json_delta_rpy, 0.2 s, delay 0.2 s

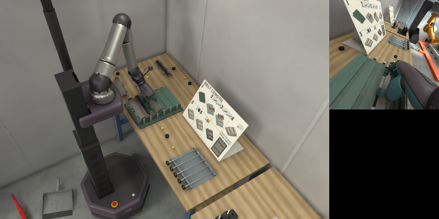R 404 60 94, 31 -1 -95, 1 -100 1, 18, tips 18 23 124, 17 68 125, 7 45 63, -10 43 56, -22 41 51. Base. Camera -182 -1120 1488, 32 57 -75, 87 -49 1

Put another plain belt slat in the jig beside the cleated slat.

{"arm": {"grip": 0.03}}
